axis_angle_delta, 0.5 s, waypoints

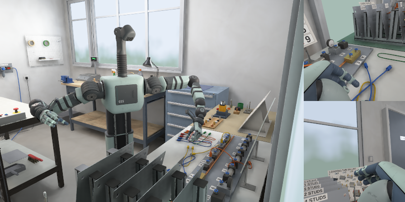R 447 -390 322, 56 72 -41, 81 -37 45, 81, tips 13 -10 103, 18 89 104, 3 90 105, -11 90 102. L 434 273 109, -6 -68 -73, -99 11 -2, 16, tips 13 -19 105, 13 -60 106, 6 -36 62, -8 -34 55. Base. Camera 1384 -378 632, -89 39 -25, 40 91 -1

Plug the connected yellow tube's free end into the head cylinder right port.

right position: 0.0 0.0 0.0
left position: 1.1 6.7 -1.9; rotation: -0.57 0.55 -0.61 0.1; gripper: 1.7; thumb: 0.0 0.0 0.0; index: 0.0 0.0 0.0; middle: 0.0 0.0 -0.1; ring: 0.0 0.0 -0.1
base: 0.0 0.0 0.0
